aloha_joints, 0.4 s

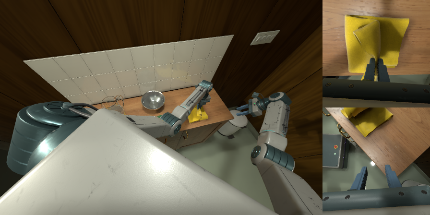R joints 48 7 45 33 -98 -100, 738 -221 951, -6 48 -88, 99 13 0, 40. L joints 39 -17 53 -6 -95 51, 676 30 887, -6 -11 -99, 65 -76 4, 6. Torso joints 895. Camera 117 36 1594, 47 29 -83, 52 -85 0
[0.674, -0.292, 0.918, -0.105, -1.653, 0.890, 0.05, 0.840, 0.117, 0.780, 0.574, -1.713, -1.739, 0.36, 0.895]

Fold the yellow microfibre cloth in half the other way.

[0.785, -0.295, 0.577, -0.092, -1.390, 0.933, 0.04, 0.839, 0.117, 0.782, 0.575, -1.714, -1.739, 0.36, 0.895]
